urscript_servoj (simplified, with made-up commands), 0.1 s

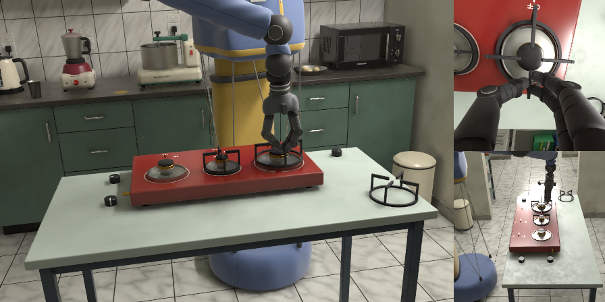R joints 93 44 -113 99 -67 4 67, 745 -273 138, -7 8 -99, 21 97 7, 0, tips 0 -11 176, 15 11 178, -15 11 177. Torso joints 862. Base. Camera 1953 -950 632, -87 35 -34, 39 92 -5
servoj([1.6216, 0.7614, -1.9740, 1.7295, -1.1741, 0.0750, 1.1709])
rq_move(255)
set_thumb([0.000, -0.011, 0.176])
set_index([0.015, 0.011, 0.178])
set_middle([-0.015, 0.011, 0.177])
set_torso([0.862])
set_base([0.000, 0.000, 0.0000])

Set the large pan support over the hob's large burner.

servoj([1.6193, 0.7595, -1.9736, 1.7272, -1.1749, 0.0777, 1.1707])
set_thumb([0.000, 0.014, 0.162])
set_index([0.015, -0.012, 0.166])
set_middle([-0.015, -0.009, 0.168])
set_base([0.000, 0.000, 0.0001])
